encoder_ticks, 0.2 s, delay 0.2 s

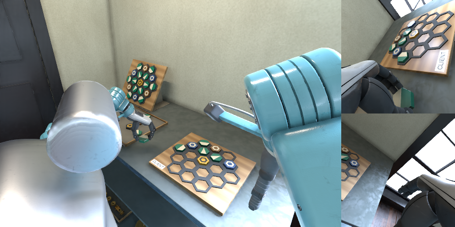R joints 154 59 -65 107 99 -115 50, 480 -297 297, 0 0 -100, 100 0 0, 96, tips 15 -12 123, 21 106 124, 4 106 125. L joints 111 75 -57 141 84 -83 46, 487 244 74, 0 0 -100, -94 33 0, 39, tips 15 -20 125, 21 -74 126, 4 -74 126. Torso joints 32. Base. Camera 200 -374 550, 51 73 -46, 83 -56 3
3804,2723,1313,3270,3177,739,2620,96,15,-12,123,21,106,124,4,106,125,3309,2906,1398,3653,3007,1105,2577,39,15,-20,125,21,-74,126,4,-74,126,32,0,0,2048

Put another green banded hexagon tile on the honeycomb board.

3815,2716,1317,3259,3179,729,2618,96,15,-12,123,21,106,124,4,106,125,3397,2621,1312,3601,2918,993,2786,24,16,-33,122,20,-65,124,4,-69,124,27,0,0,2048
